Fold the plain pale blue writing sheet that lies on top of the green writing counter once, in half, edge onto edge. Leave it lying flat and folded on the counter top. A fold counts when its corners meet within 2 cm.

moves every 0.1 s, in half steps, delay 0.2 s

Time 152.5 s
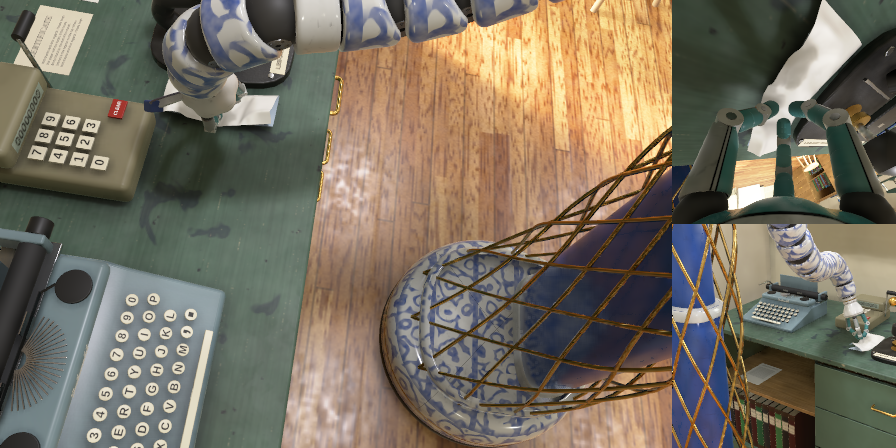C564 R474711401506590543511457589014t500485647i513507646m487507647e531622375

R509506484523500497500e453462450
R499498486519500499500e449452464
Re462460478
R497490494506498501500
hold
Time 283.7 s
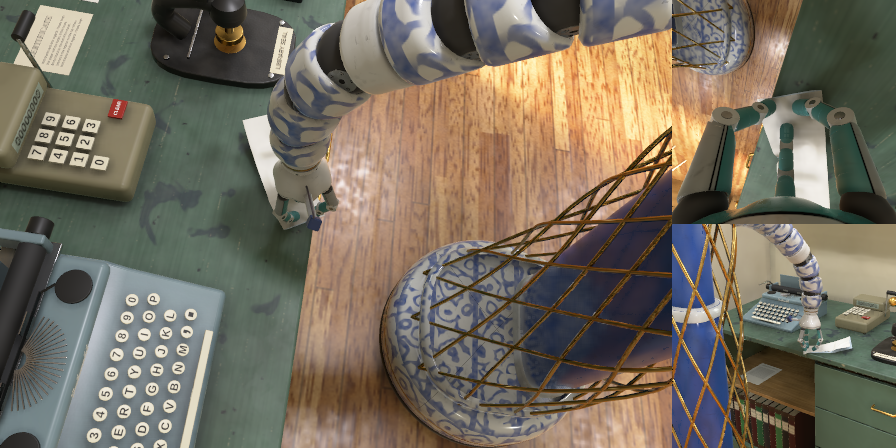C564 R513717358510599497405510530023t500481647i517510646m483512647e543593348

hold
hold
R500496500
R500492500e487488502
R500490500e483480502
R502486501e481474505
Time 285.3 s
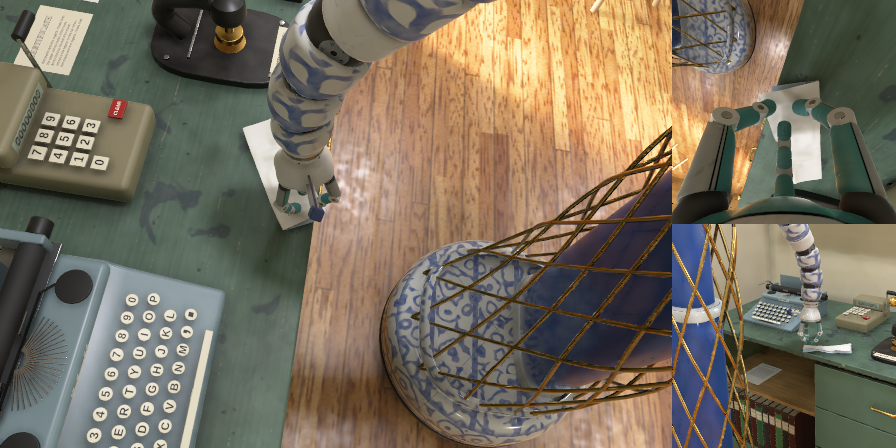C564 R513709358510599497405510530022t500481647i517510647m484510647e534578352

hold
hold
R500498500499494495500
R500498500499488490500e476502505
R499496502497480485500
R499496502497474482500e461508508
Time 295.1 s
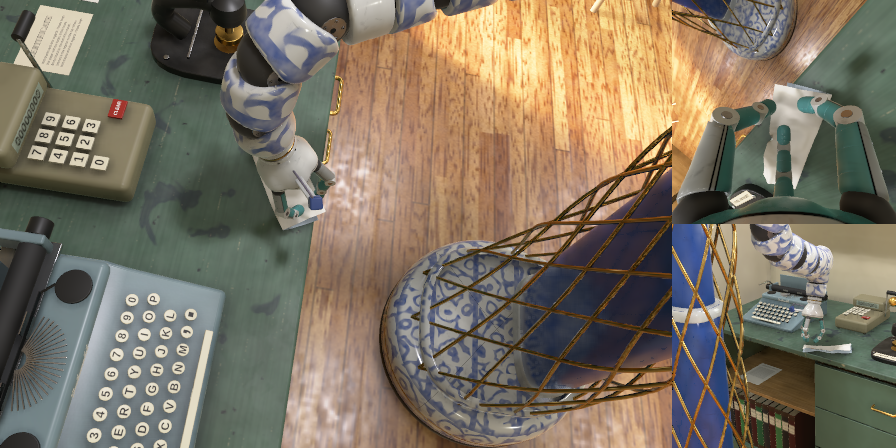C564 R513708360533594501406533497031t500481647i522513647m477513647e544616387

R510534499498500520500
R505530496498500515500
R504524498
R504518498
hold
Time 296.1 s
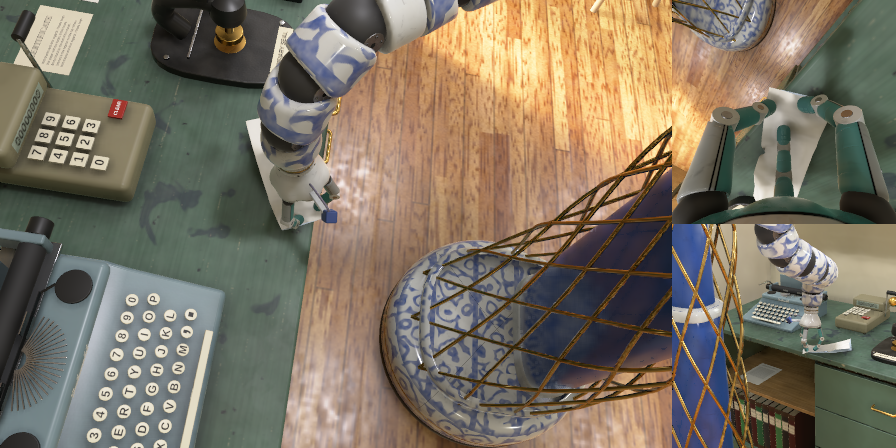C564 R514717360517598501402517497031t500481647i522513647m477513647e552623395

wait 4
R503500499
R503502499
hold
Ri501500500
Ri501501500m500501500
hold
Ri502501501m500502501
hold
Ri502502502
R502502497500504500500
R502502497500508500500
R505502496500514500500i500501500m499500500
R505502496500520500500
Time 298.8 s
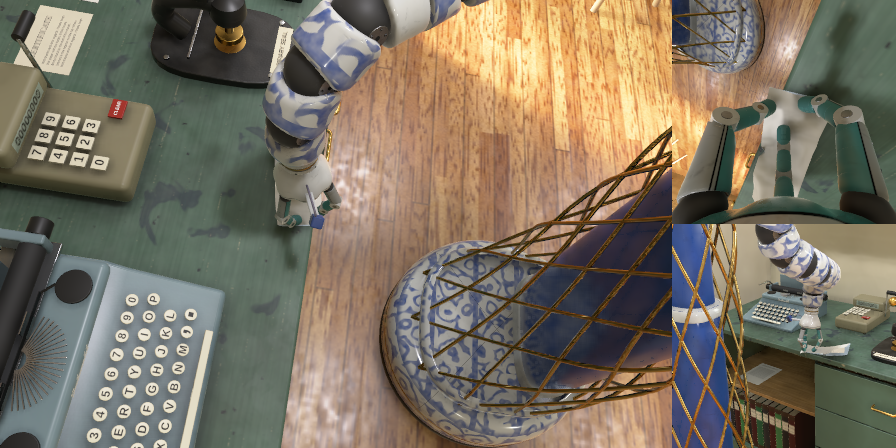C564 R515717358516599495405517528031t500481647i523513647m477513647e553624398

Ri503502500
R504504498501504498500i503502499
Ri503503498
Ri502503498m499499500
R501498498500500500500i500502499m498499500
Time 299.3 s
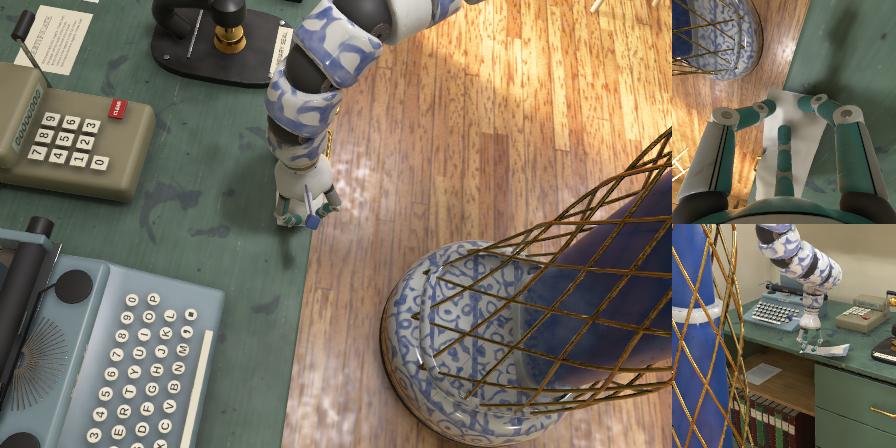C564 R515717358516599494407517534032t500481647i524513646m478514647e554624399

Ri499499501m497498500
Ri498498501
Rm499500500
Rm501501500
hold
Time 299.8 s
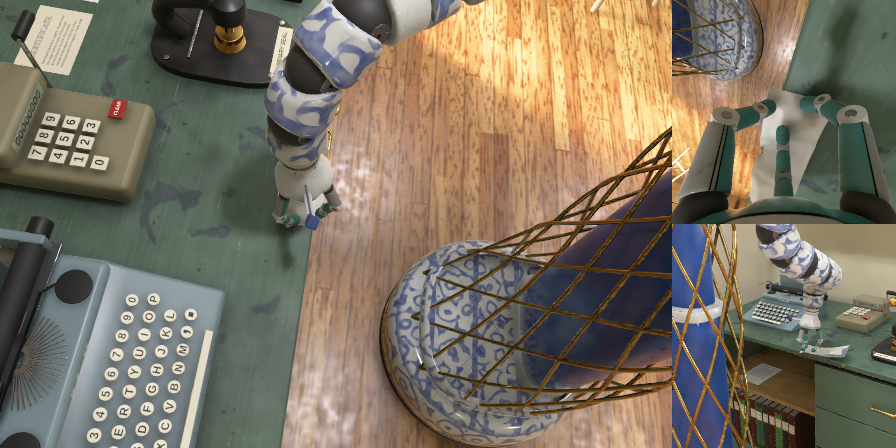C564 R515717358516599495408517534033t500481647i523514646m475512646e554624399

hold
R501502498
R504504498
hold
Ri500500501m501501501
hold
Ri500500502m501502501
Rm502502501
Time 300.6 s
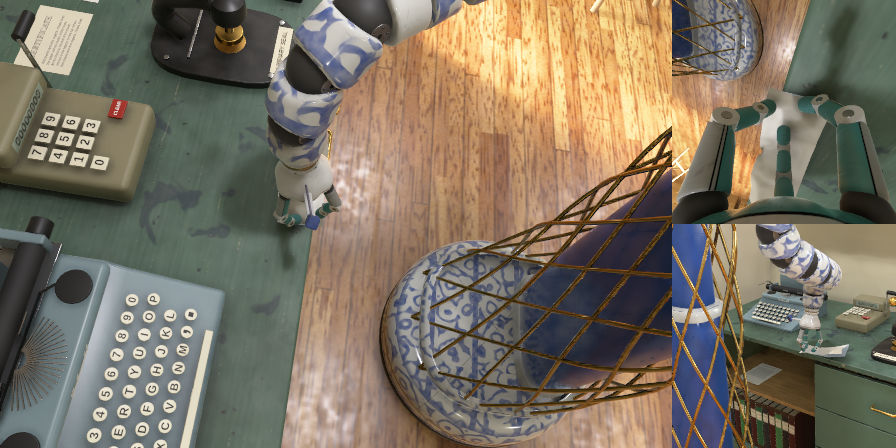C564 R515717358516599495407517534031t500481647i523513647m477513647e554624399

hold
Ri501500501
Ri502500501m501502500
Ri501500500m499500500
R504506498502500504500
R505506499505500512500
R509506496507500520500i501501500m498500500
R512506495510500527500
R514508496512500532500i501502500
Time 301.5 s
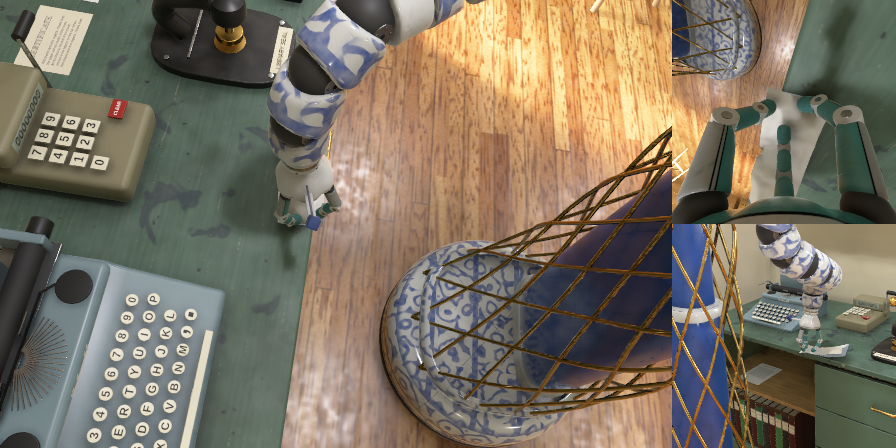C564 R515718358512599496407513534031t500481647i523512647m478513647e556624400

R514508496513500533500i501501500m499501500
R513508494512500535500
R512510495512500535500e543518506
R510508494512500535500i499499501m499500501e543522501
R510508494512500532500i500498501m500499501
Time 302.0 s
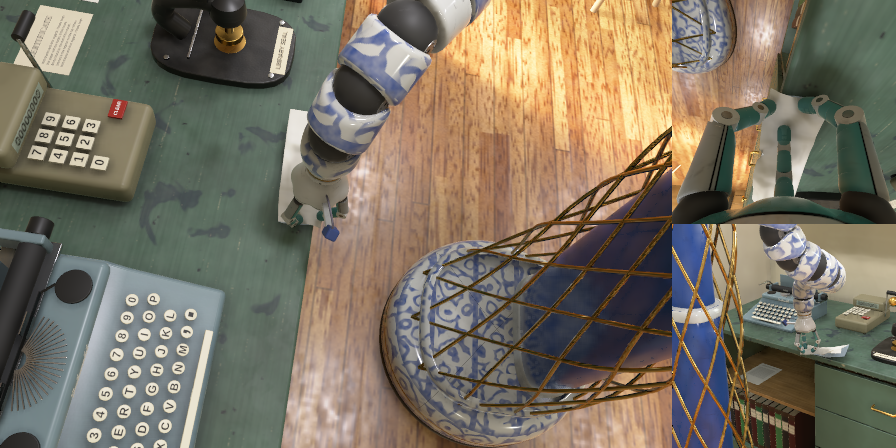C564 R516718358493600504407492535031t500481647i523514646m478513646e561624403

R508508498509500528500
R506508497508500523500m500499500
R505508496506500517500
R502506497504500509500
hold
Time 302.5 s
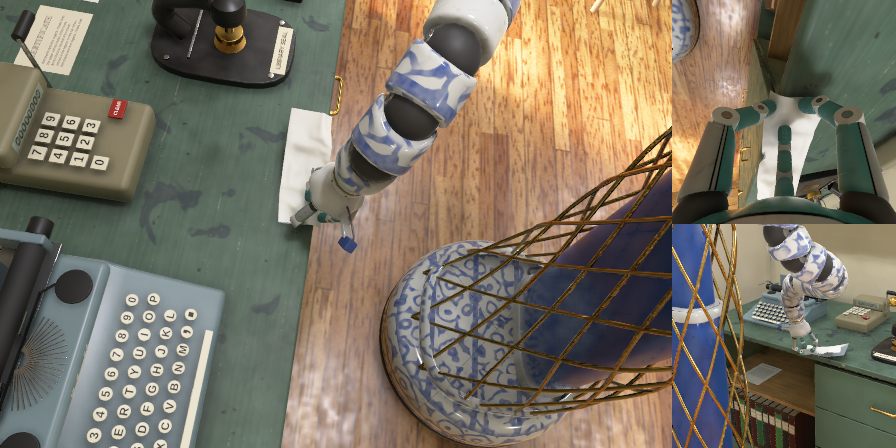C564 R517719358472595511411470533031t500481647i522514646m477514647e569628403

hold
hold
hold
hold
hold
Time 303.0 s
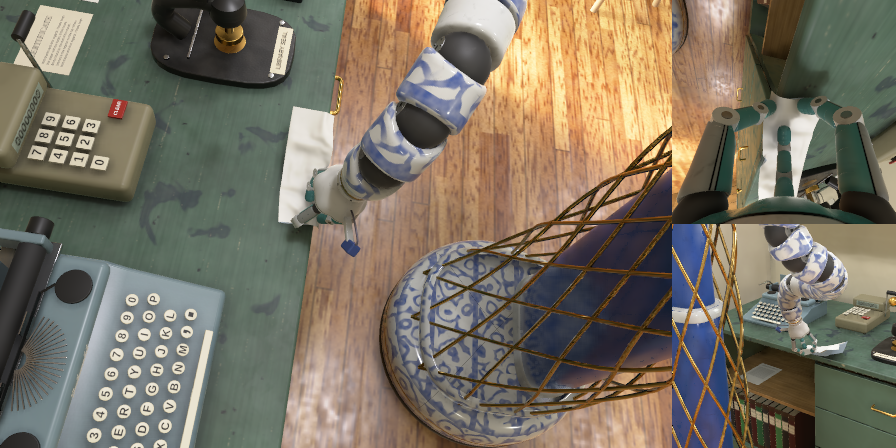C564 R517719357468594512412465533031t500481647i521514646m476514646e570629403

hold
R504508500504500509500
R505510499506500517500
R508512498510500527500
R508512498513500530500
R506512497511500529500i502499500
R504510498510500527500i502499500m500499500
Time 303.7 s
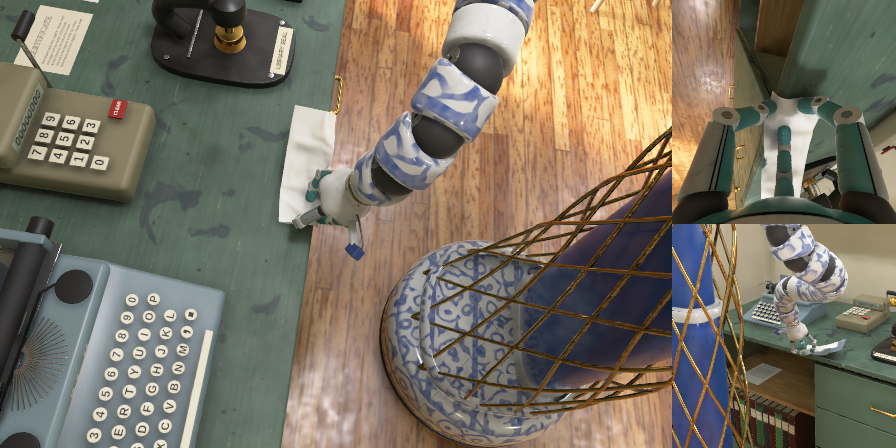C564 R518719358459590516416456531031t500482646i522514646m477514646e572630402

R502508497i502498501
R502506497503500511500i501500501
hold
hold
hold
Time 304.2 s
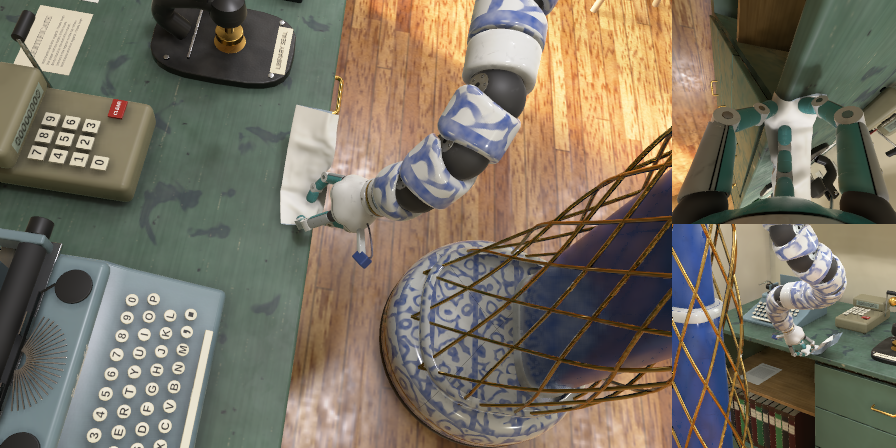C564 R518720357446582520423443529030t500483646i522514646m478514646e577635400

hold
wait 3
R498502499497498489500
R497502501493500480500e476480509
R495500501490500469500
R495498501489500464500
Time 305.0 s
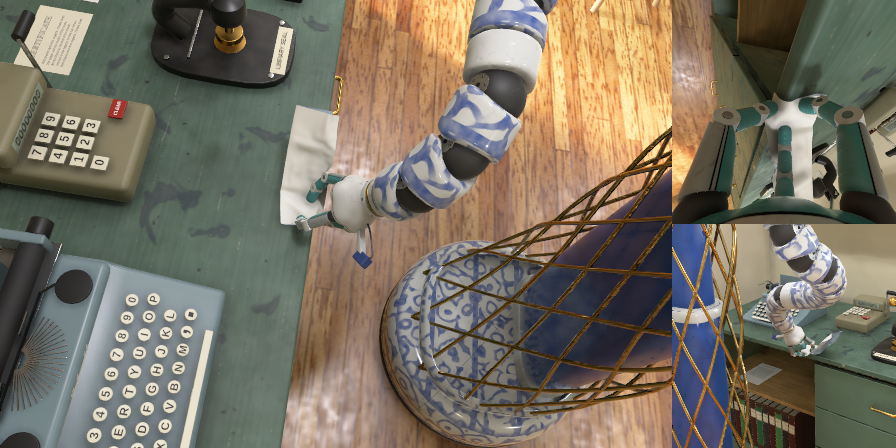C564 R518720357449584519421446529031t500483646i522515647m477514646e576634400

R492498502486500460500
R492496502484500459500
R492498502483500458500
R492498502484500456500
R492498502484500456500
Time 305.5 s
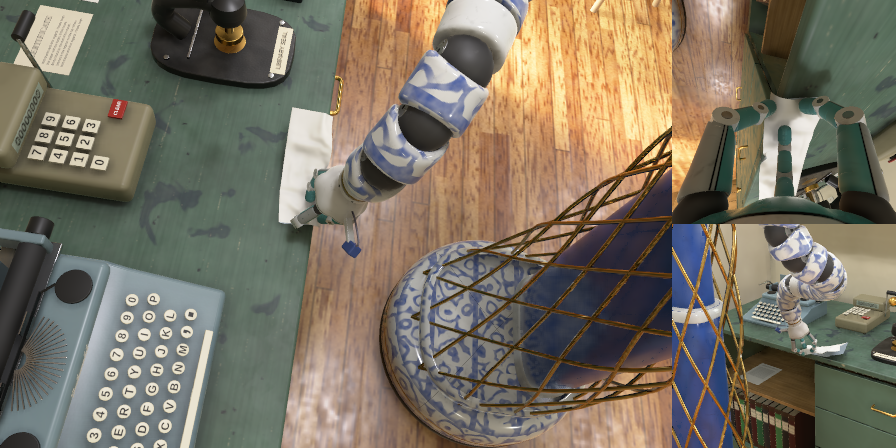C564 R517719358472595511410470533032t500481647i522515646m478514646e569628403

R492498502484500456500i500500501m499500501e452486496
R492498502483500458500
R490496501484500459500
R494494499487500467500
R498490499491500476500
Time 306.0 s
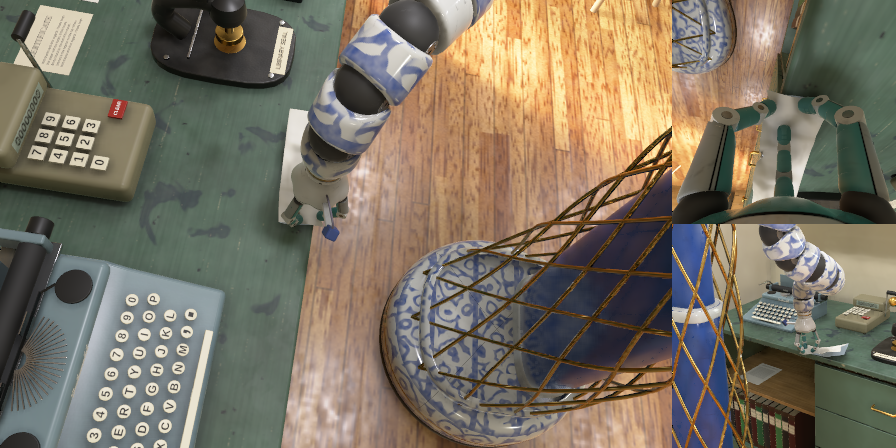C564 R516718358501600500406500535031t500481647i522514646m478513646e560626402

R499486497495500485500
hold
hold
hold
hold
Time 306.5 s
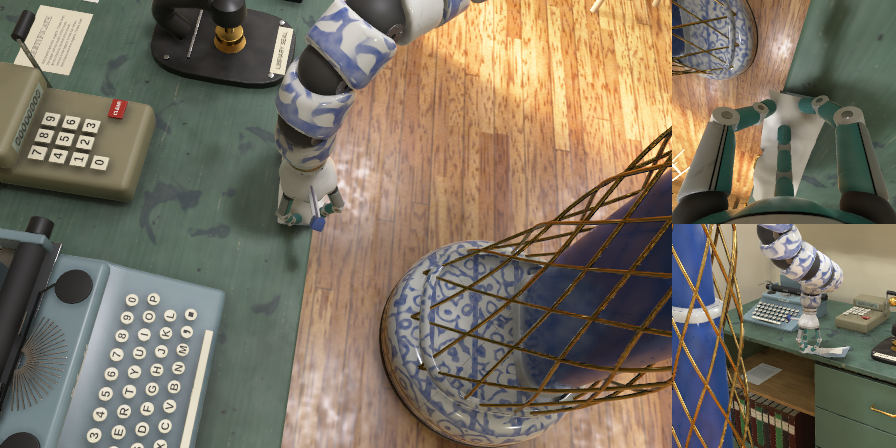C564 R516716358511599496407512534032t500481647i522515647m477514647e556625401

hold
R501492498
R500486500499500497500
R500474500
R501466498
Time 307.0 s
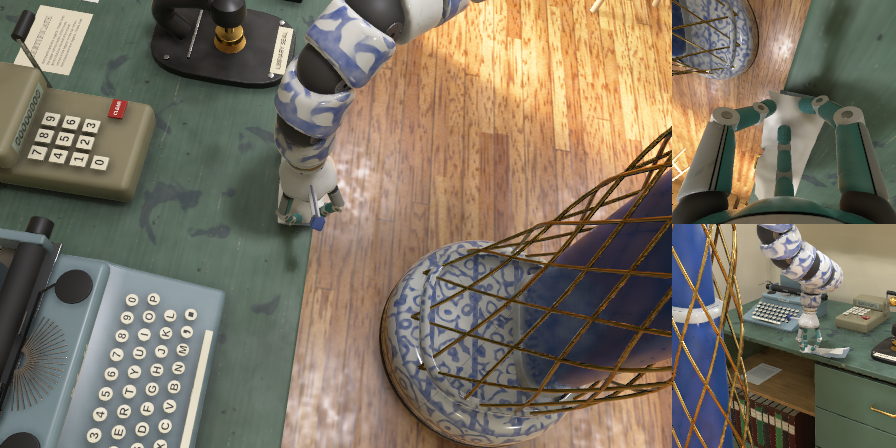C564 R516715358512599496407513534032t500481647i522515647m477514647e556624401

R501460498
R502462497
R501474498
hold
hold
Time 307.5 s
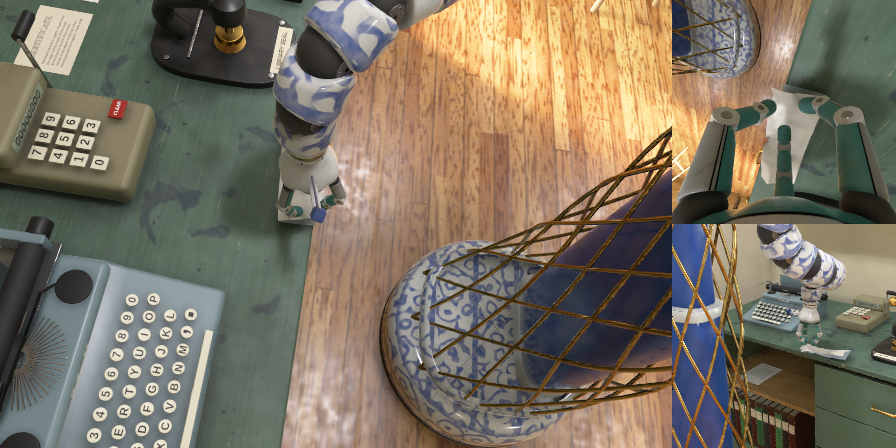C564 R516709358513599496407513534032t500481647i522515647m477514647e555621403

hold
hold
hold
R501498498
R500498496
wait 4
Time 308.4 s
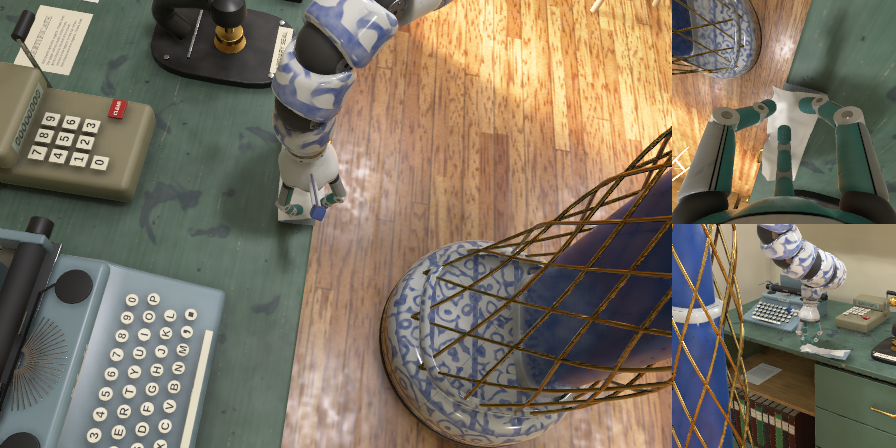C564 R516708358513599495407514534032t500481647i522515647m477514647e555621403

R501496505500510500500
R500494512500520500500
R500490521500532500500
R499490527500540500500
R499490530500546500500
R499490534500548500500e510492543
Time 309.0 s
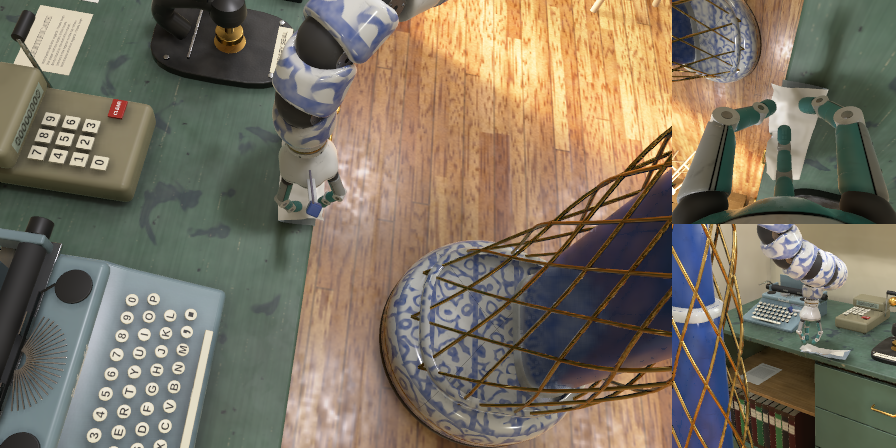C564 R515707360513599494412514545032t500481647i522515647m477514647e555621407

R499492534500550500500
R497492533500550500500
R497496533500550500500
R497496533500550500500
R497498533500550500500
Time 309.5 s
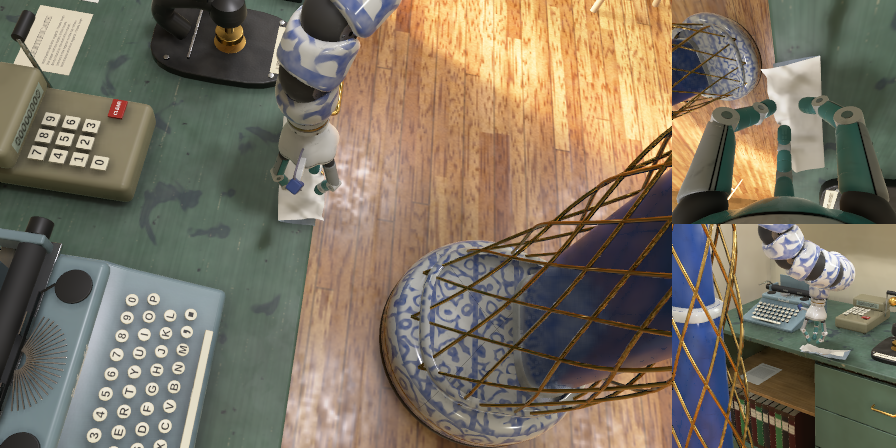C564 R515706367510599490431514571032t500481647i522515647m477514647e558620415

R496500535500552500500
R496500535500552500500
R496500535500550500500
R496500535500550500500
R496500532500550500500e522512526
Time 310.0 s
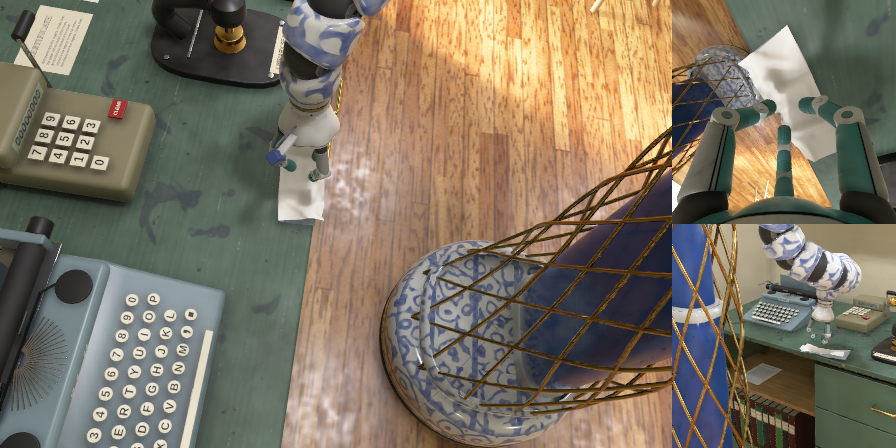C564 R514706374506599487460514591032t500481647i522515647m477514647e562620421

R495502529500548500500e522514522
R494502527500542500500
R497502521500534500500
R497502517500526500500
hold
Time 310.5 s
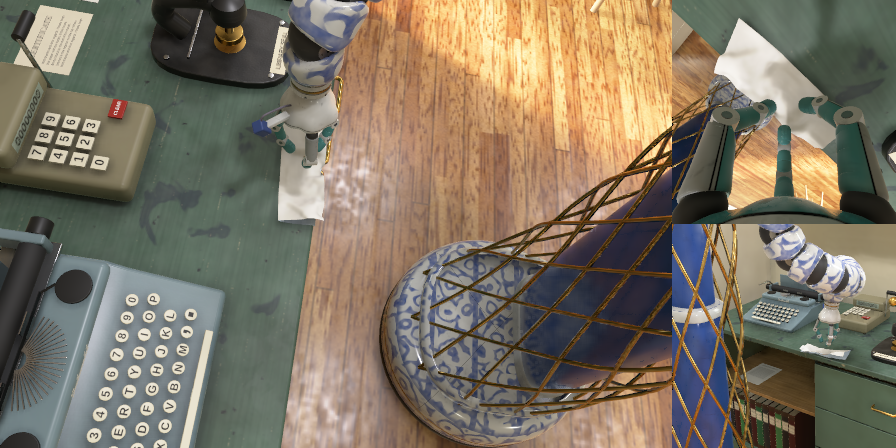C564 R512706380502599486491514599032t500481647i522515647m477514647e565622426

R500500504
hold
hold
hold
Rt500499499
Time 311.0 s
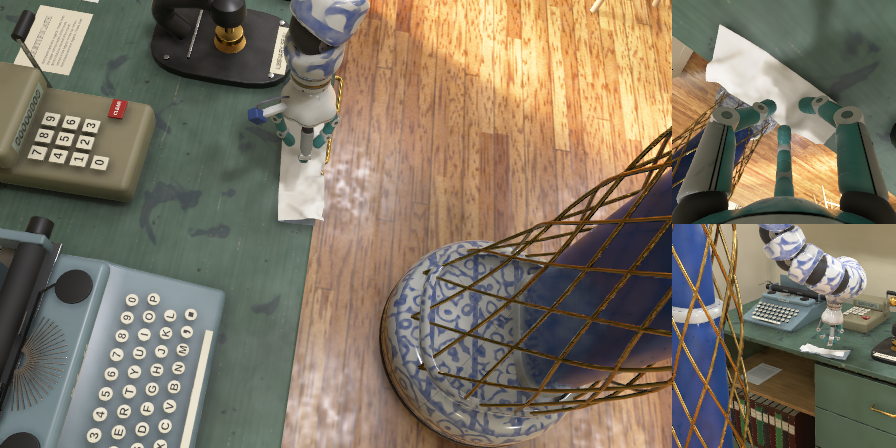C564 R512707382501599486499514599032t500481646i522515647m477514647e566623427

hold
hold
Rt500498500
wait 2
Rt500498500
hold
Rt500498500
Rt500498500
Rt500498500
Rt500498500
Rt500497500
hold
R501500494t500497500
R502500480502496501500t500497500
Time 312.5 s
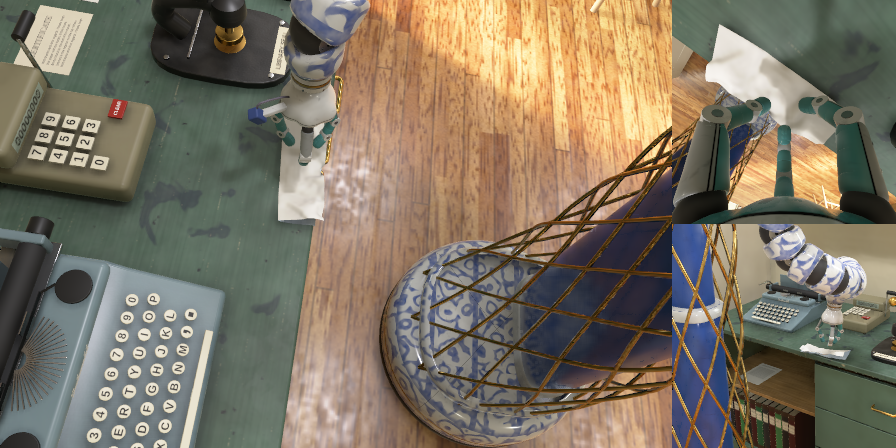C564 R512707382501599486499514599037t500473646i522515647m477514647e566623427

R500504463501490503500t500497500
R499510449501484503500t500497500
R499518442500482500500
R498526451500484500500
R500532463500488500500
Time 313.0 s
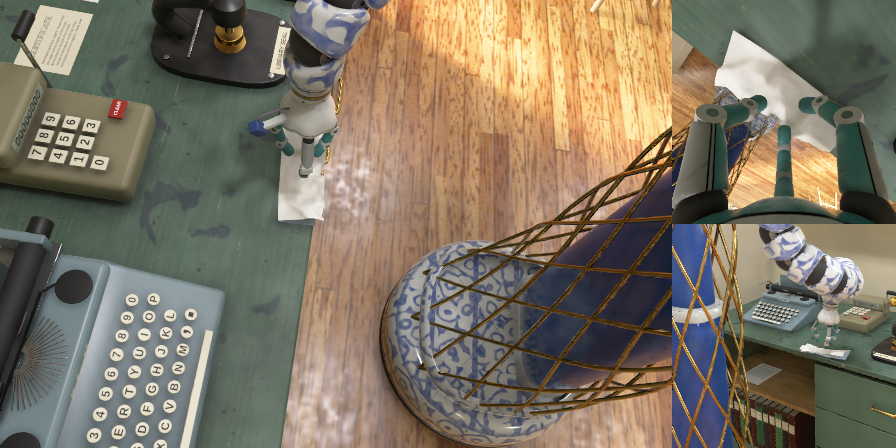C564 R512708376501599486493514599040t500469646i522515647m477514647e564624422

R501538478
R501538489
R502534497
R503526499
R504516498
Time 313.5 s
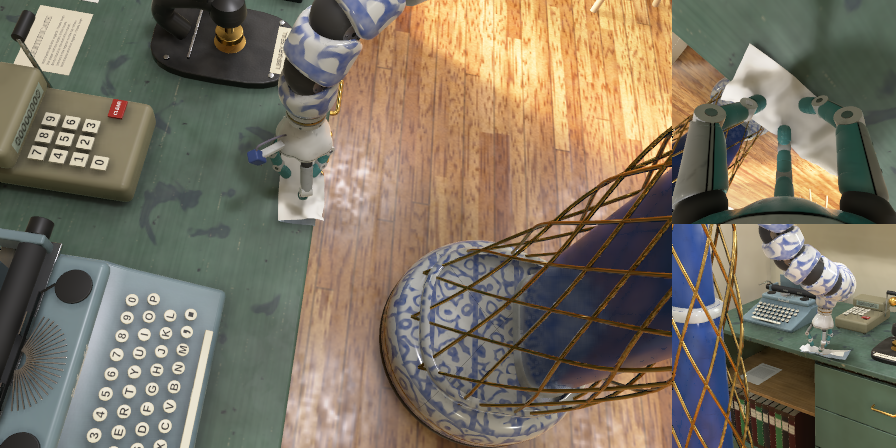C564 R511715371502599486487514598040t500469646i522515647m477514647e563628416

R504510498
hold
hold
hold
hold
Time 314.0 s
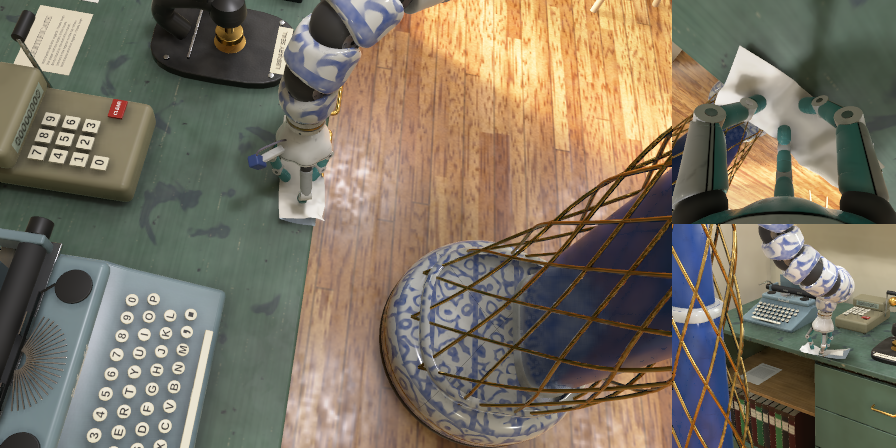C564 R511717371502599486487514598040t500469646i522515647m477513647e564629415

hold
R504502498500492500500
R504504498500484500500e493494500
R505504499500476500500
R506502497500468500500
R507502500501464498500
R507502500501462498500
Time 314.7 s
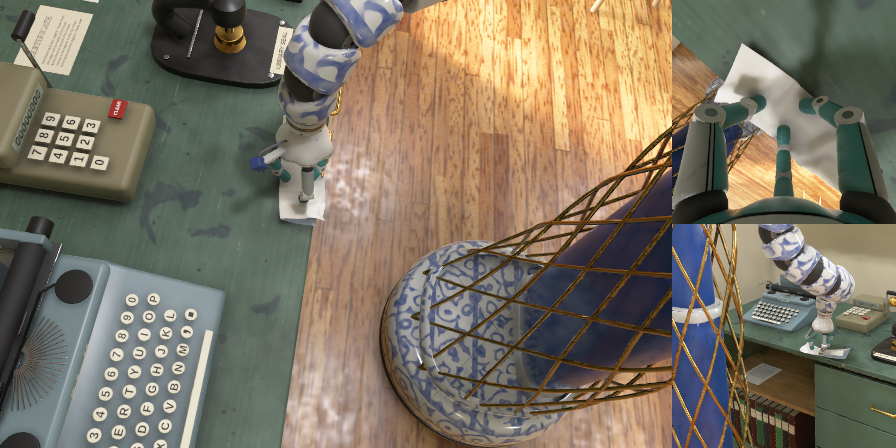C564 R512717371502599487481514597040t500469646i522516647m477513647e563629416

R507502500501462498500
R509502500500462500500
R509502500500460500500
R509502500500460500500
R507502500501460498500
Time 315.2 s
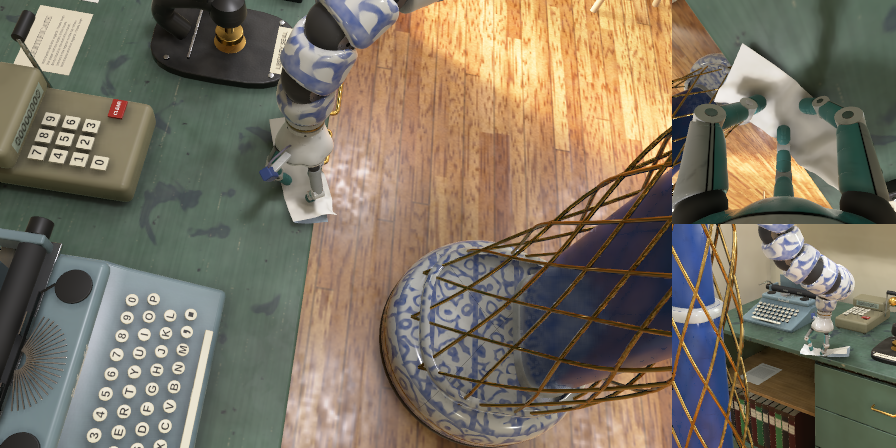C564 R513717371506599488455513588040t500469646i522516647m477513647e562628415

R507504500501462498500
R506504501501462498500
R506504501500462500500
R508502502500460500500
R508502502500460500500
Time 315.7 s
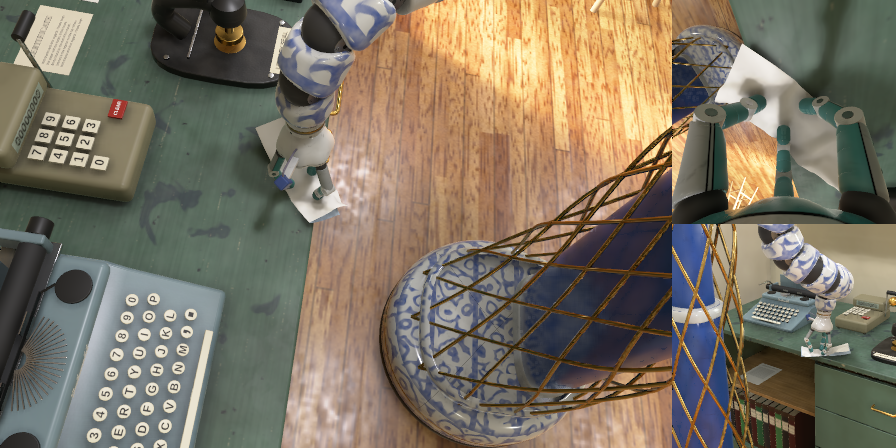C564 R514717372509599490436513575040t500469646i522516647m477513647e561627413

R508502502501460498500
R506504501501462498500e491492492
R506504501501462498500
R508502502501462498500
R508502502501460498500
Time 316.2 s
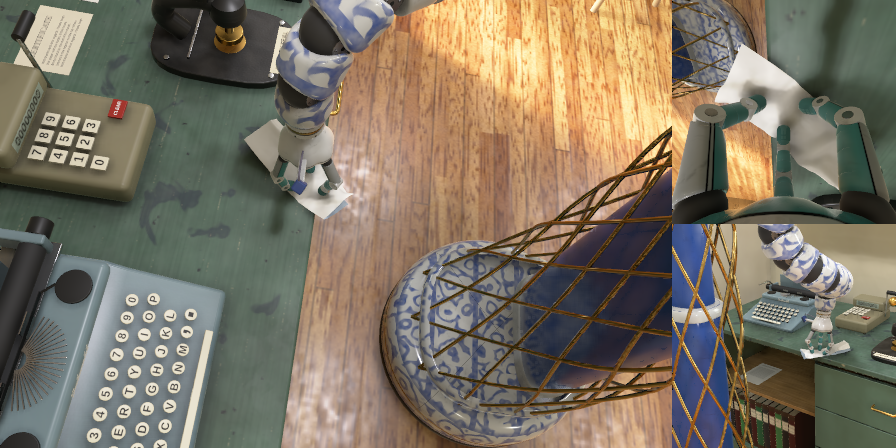C564 R515717372511599493417513554040t500469646i522516647m477512647e559626412

R508502502501460498500
R506502501501460498500
R506502501501460498500
R506502501500460500500m500501500
R506504501500462500500
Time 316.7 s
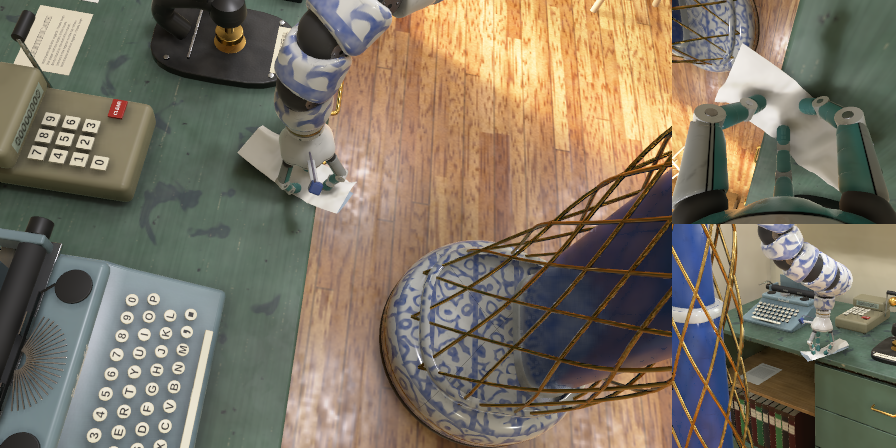C564 R515717373513599496406513530040t500469646i522516646m477513647e558626411

R506502501500464500500
R505502503501466498500m500500501
R503502502501472498500
R503502502501478498500
Rm500501500
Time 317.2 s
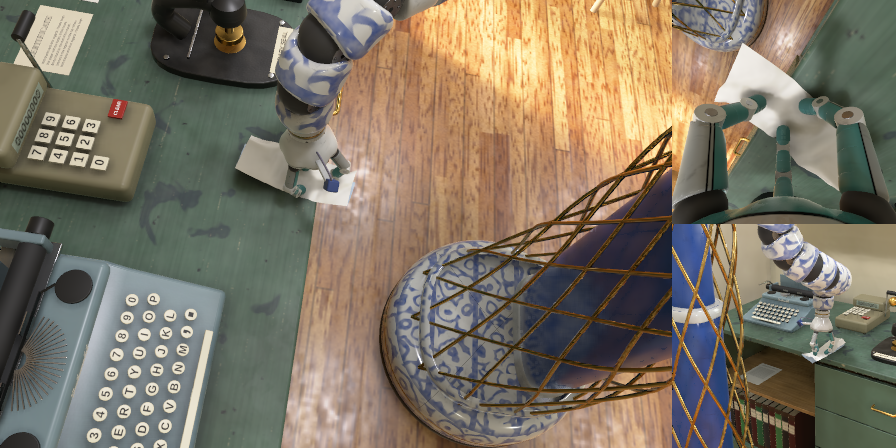C564 R516717374513599499401513506040t500469646i522516646m477512647e558625410

Rm499502500
hold
Rm500501500
hold
hold
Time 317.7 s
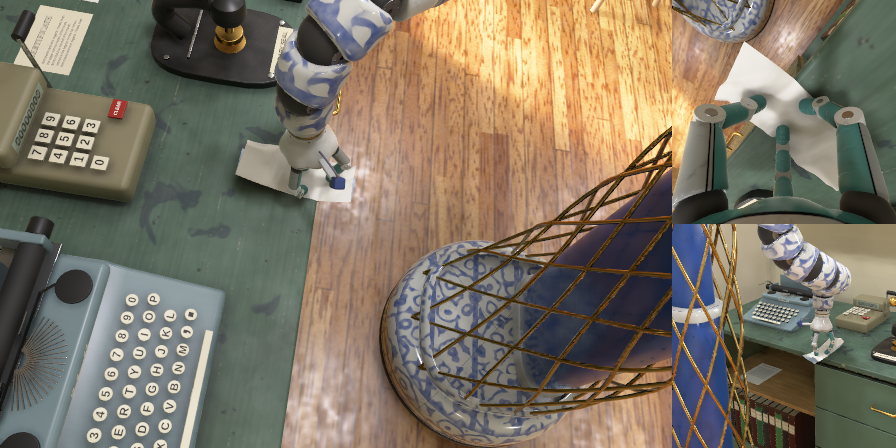C564 R516717374514599500401514498040t500469646i522516646m476512647e558625409

R503504499501500510500
R505506499501500522500e527498525
R509506500501500531500i500501500
R512508500500500537500
R512510500500500541500i500501500e566512547
R513510498499500543500e575524543
R510510499498500545500e574526540
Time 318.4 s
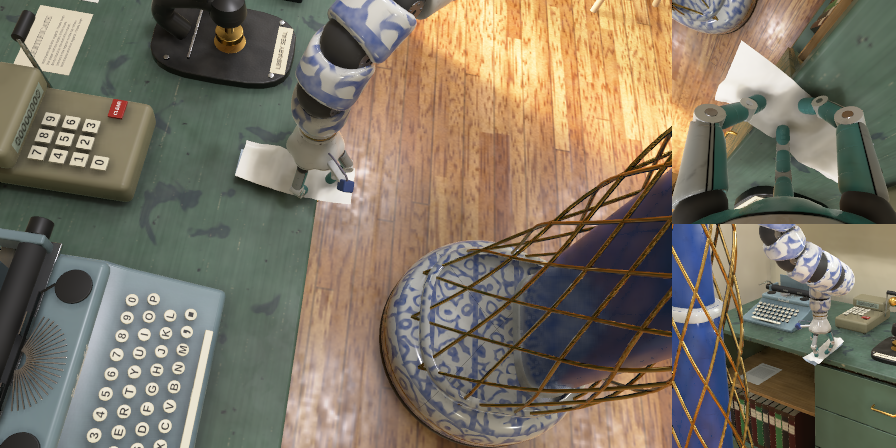C564 R517718374497600501400497498040t500469646i522515646m477512646e566625416

R511510497499500543500m499500501e570522535
R506510497498500540500i500499500m499499500
R506510497499498534500t500499501m499500501
R503508495498498524500
hold
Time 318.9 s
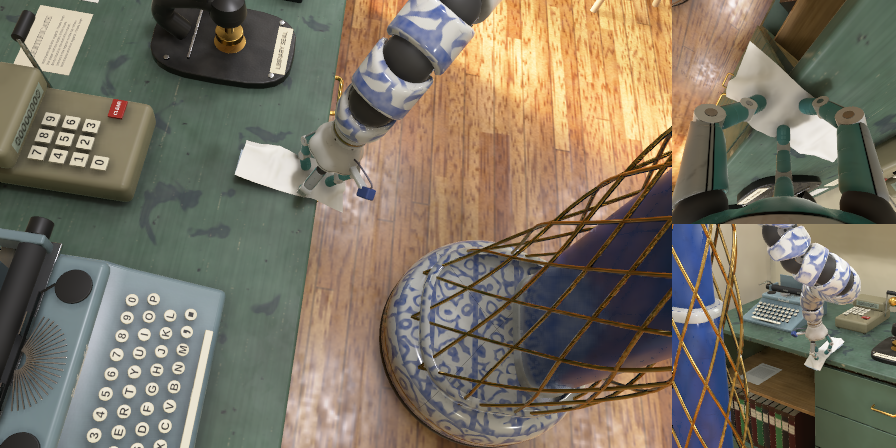C564 R517719374468595501405468498040t500469646i522516646m477513646e579629423

R501506498497500505500
hold
hold
hold
R500506500499500506500
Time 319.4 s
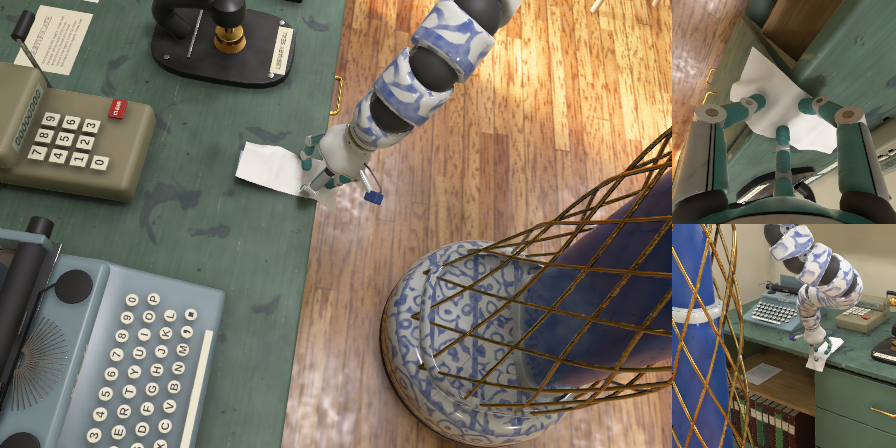C564 R518719374460592500408460498040t500468647i522515646m476512646e581630424

R501506498499500513500
R501508498499500518500
R502506497498500515500m499500500
R500506496497500510500
hold
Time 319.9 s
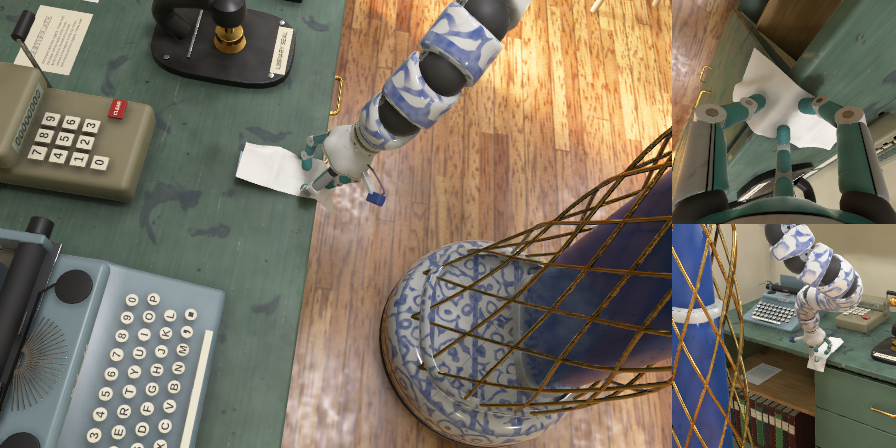C564 R518720374453588501412453498040t500468647i522515646m478513646e585632425

R498502496500500493500m500499501
R497500498499500481500
R494498499499500469500
R492496498499500462500m500499500
R493496496499500458500m499499500e432472477
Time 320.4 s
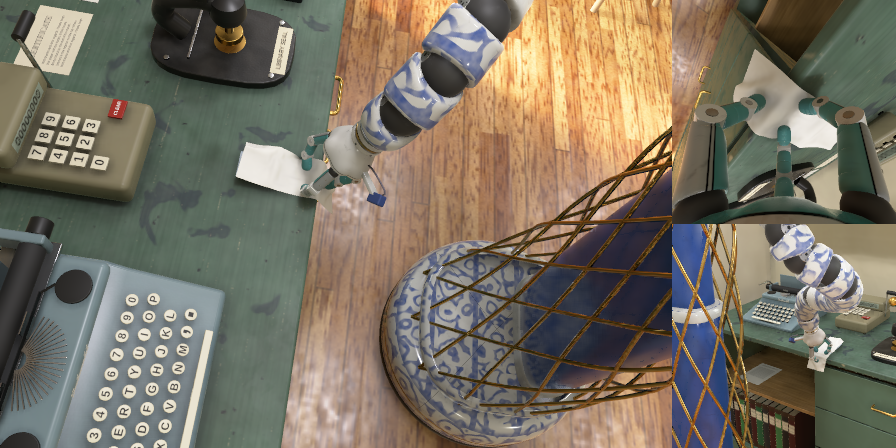C564 R518720374458591501409458498040t500468647i522515646m478513646e583631424

R494496499501500454500
R494496499501500454500
R492496498501500454500
R495494497501500454500i500500501m499500501
R493494496501500454500
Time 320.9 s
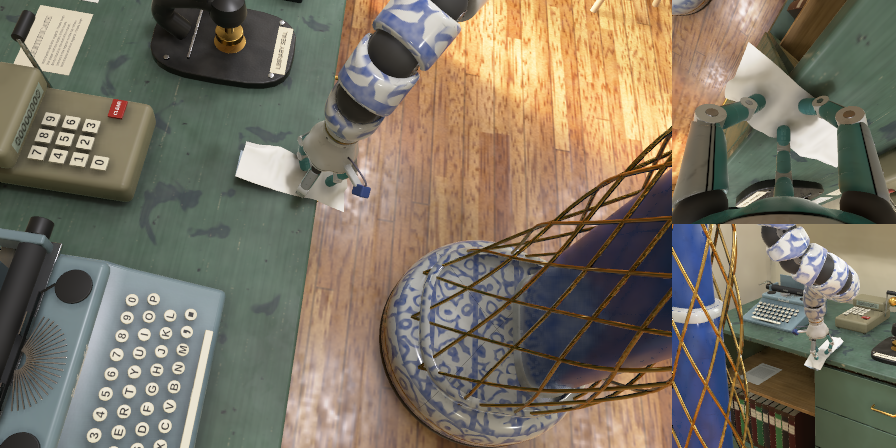C564 R517719374486599501401486498040t500468647i522515645m478512645e570627419

R496494495501500457500
R498496496500500463500m500501500
R500498496500500475500m500501500
hold
hold
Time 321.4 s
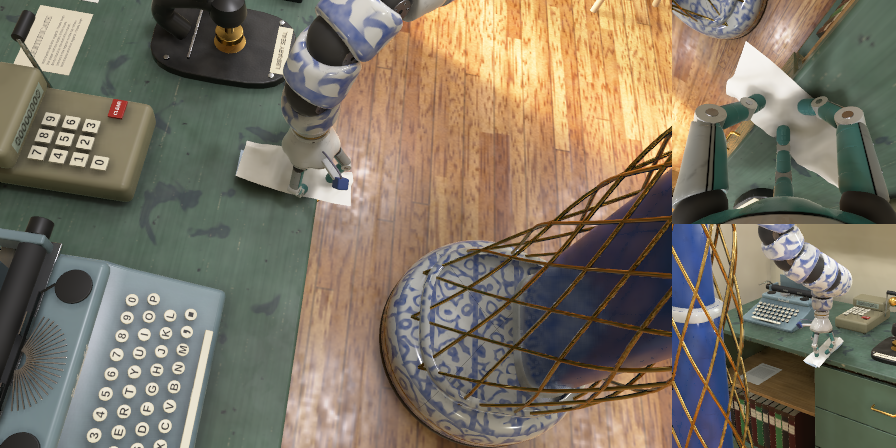C564 R516718374512599500401512498039t500468647i520515646m477512646e559626410

hold
hold
R501498498
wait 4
R502500497
R502502497
hold
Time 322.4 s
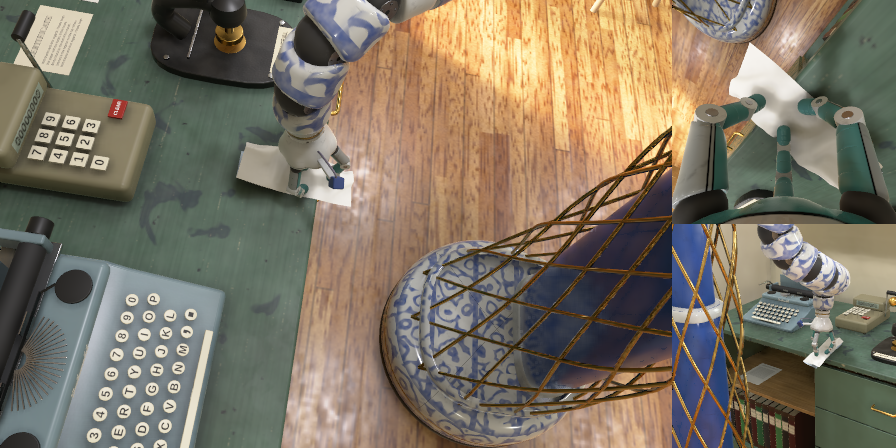C564 R516718374515599501401515499039t500468647i520514646m477513646e558626409

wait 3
R501502498
R495502497499506497500
R488502498499514497500
R477502496500524500500
R470502497500530500500
R467502497500536500500i501503501
R465502496500538500500
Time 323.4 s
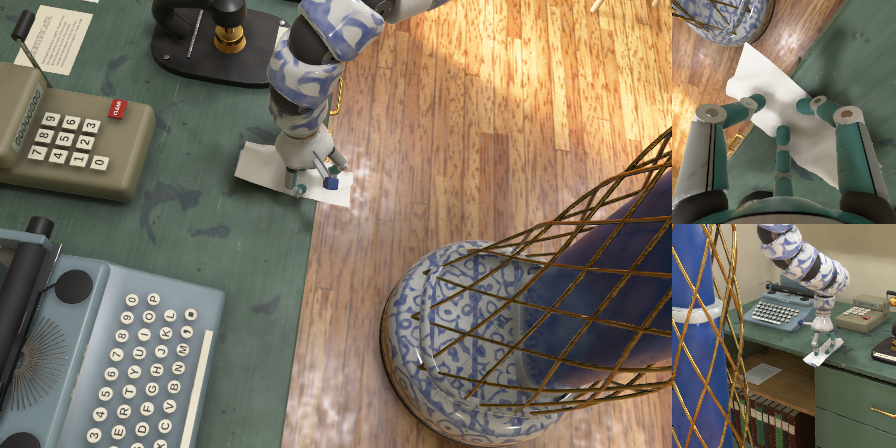C564 R514718374516599499401516506038t500468647i521513645m477512645e556626407

R468502496502540501500
R471502495502538501500
R472502496502538501500
R474502497500540500500
R474502497500540500500
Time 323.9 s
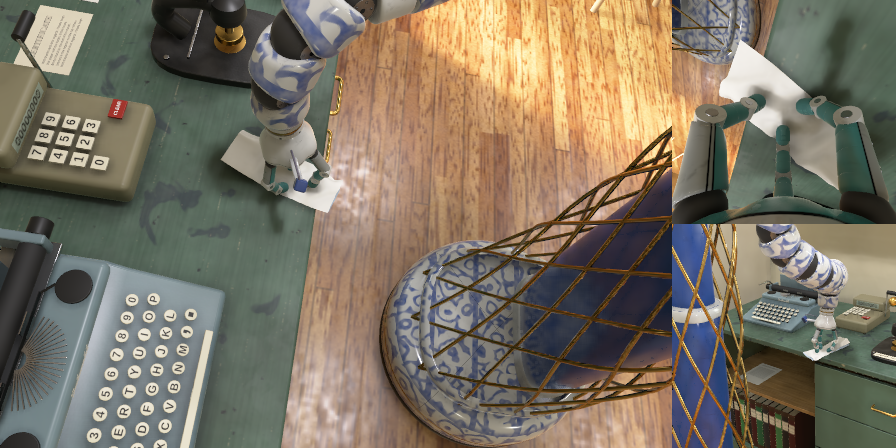C564 R508718373515599496405516528038t500468647i520512645m477512645e553626405

R475500495500540500500
R478500494500540500500
R478502494500538500500
R481502494500538500500
R482502495502538501500
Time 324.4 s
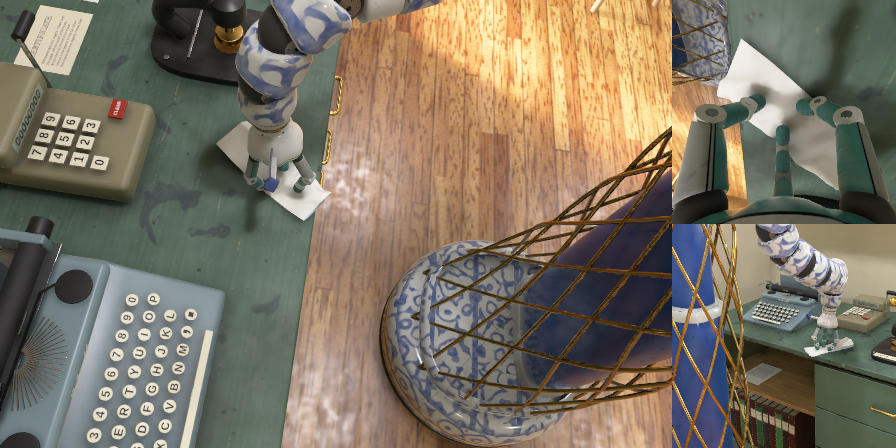C564 R502718372513599491418516554038t500468647i520513645m477512645e550625403

R484502496502540501500
R485502494500540500500
R487502495500538500500e496496500
R490502494500534500500e497494498
R492502493500528500500e497496501
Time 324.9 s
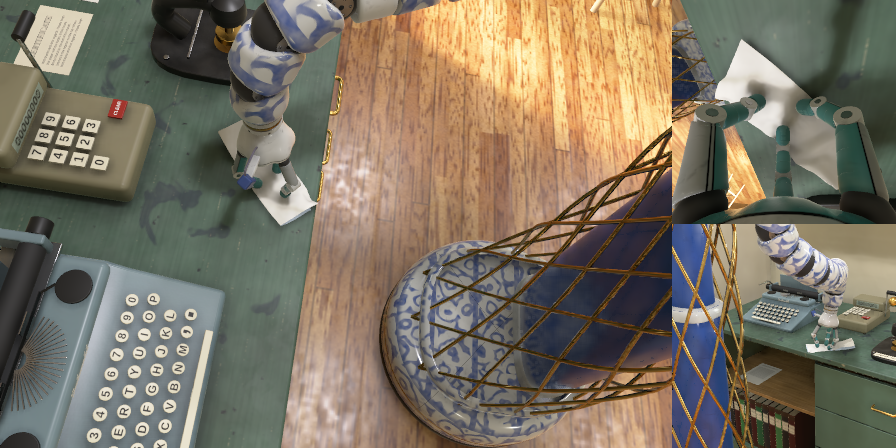C564 R498718371511599488434516574038t500468647i520513645m477512645e549625402

R495502497500520500500e499500502
R498502496500512500500
hold
R501502498500504500500
hold
